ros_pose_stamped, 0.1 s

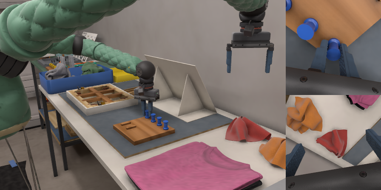R 734 -624 322, 1 0 -100, -63 78 0, 110. L 682 -162 51, 0 0 -100, -35 94 0, 21. Base. Camera -107 -1094 530, 60 74 -30, 76 -64 -4
right_pose: {position: {x: 0.7341, y: -0.6243, z: 0.3215}, orientation: {x: -0.332, y: 0.943, z: 0.000, w: 0.003}}
right_gripper: {position: 0.1100}
left_pose: {position: {x: 0.6817, y: -0.1618, z: 0.0514}, orientation: {x: -0.177, y: 0.984, z: -0.002, w: 0.001}}
left_gripper: {position: 0.0210}
base: {forward: 0.0000, left: 0.0000, turn_left: 0.000}

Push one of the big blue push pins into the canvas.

right_pose: {position: {x: 0.7340, y: -0.6243, z: 0.3216}, orientation: {x: -0.332, y: 0.943, z: 0.000, w: 0.003}}
left_pose: {position: {x: 0.6827, y: -0.1584, z: 0.0755}, orientation: {x: -0.177, y: 0.984, z: -0.002, w: 0.000}}
left_gripper: {position: 0.0000}
